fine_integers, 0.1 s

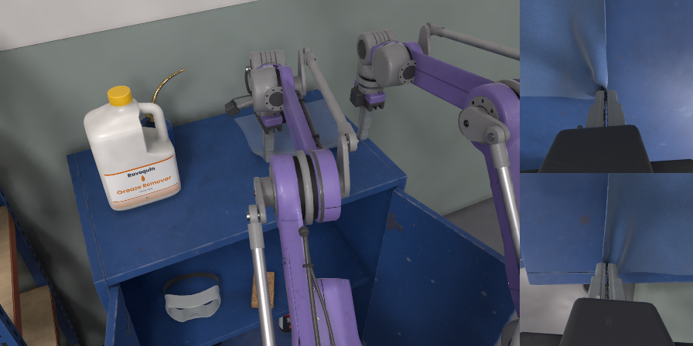R 611 -273 956, 4 0 -100, 100 -8 4, 2. L 635 -25 955, 4 0 -100, -99 9 -4, 2. Camera -190 335 1680, 70 -29 -65, -40 -92 -3
61123,-27333,95642,22895,21027,457,164,63462,-2532,95531,-20959,23021,-454,222

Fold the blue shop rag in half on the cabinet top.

60737,-27391,96250,22959,21083,367,109,63037,-2521,96188,-20980,23057,-378,157
